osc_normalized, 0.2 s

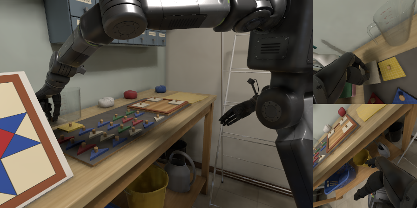R 254 -8 -9, -21 87 -45, 91 0 -42, 96, tips 15 -12 123, 21 106 124, 4 106 125, -13 107 122, -28 104 102. L 371 756 80, 0 0 -100, -69 -73 0, 1, tips 15 -35 124, 16 -59 125, 7 -44 69, -10 -40 61, -21 -40 55. Base. Camera -390 665 305, 88 -39 -26, -41 -91 -1

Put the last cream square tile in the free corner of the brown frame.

[0.000, 0.000, 0.000, 0.000, 0.000, 0.000, -1.00, 0.000, 0.000, 0.000, 0.000, 0.000, 0.000, 0.000, 0.000, 0.000, 0.000, 0.000, 0.000, 0.000, 0.000, 0.000, 0.057, -0.314, 0.012, 0.001, -0.001, 0.011, 1.00, 0.000, 0.000, 0.000, 0.000, 0.000, 0.000, 0.000, 0.000, 0.000, 0.000, 0.000, 0.000, 0.000, 0.000, 0.000, 0.000, 0.000, 0.000]
